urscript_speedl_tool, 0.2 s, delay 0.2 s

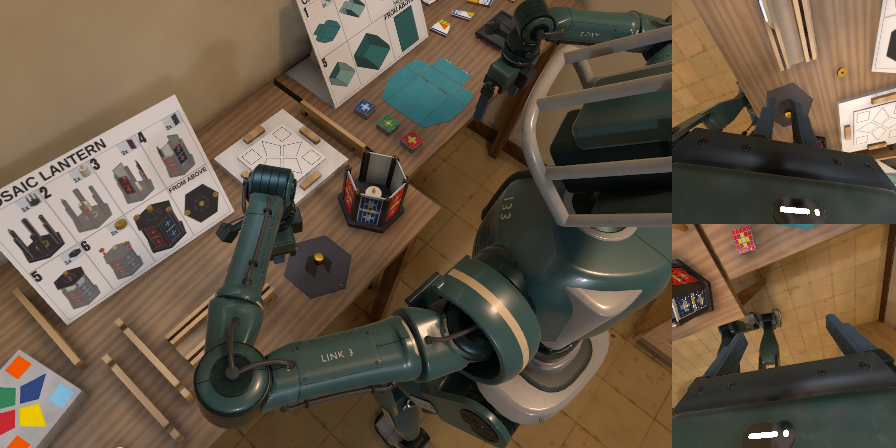R 400 807 804, 0 100 0, 74 0 67, 110. L -58 854 447, 0 100 0, -27 0 96, 23. Base. Camera 1039, 5 86 51, 100 -6 0

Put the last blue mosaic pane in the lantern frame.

speedl(in_tool([0.000, 0.000, 0.000, 0.00, 0.00, 0.00]), a=5) # right
rq_move(0) # right
speedl(in_tool([0.156, -0.042, 0.004, 0.03, -0.01, -0.69]), a=5) # left
rq_move(202) # left
set_base([0.000, 0.000, 0.00])
